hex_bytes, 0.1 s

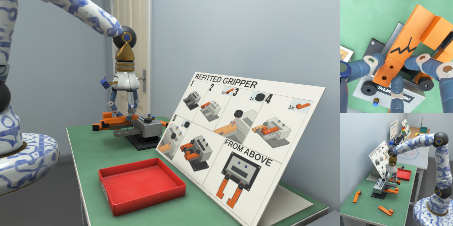R -144 198 745, 0 100 0, -46 0 89, 27, tips 0 -25 147, 17 11 145, -16 11 145. Base. Camera 1165, 1 24 97, 100 -2 0

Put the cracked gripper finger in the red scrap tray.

8067A4801800800800EAB800800800800800800800800800800800800
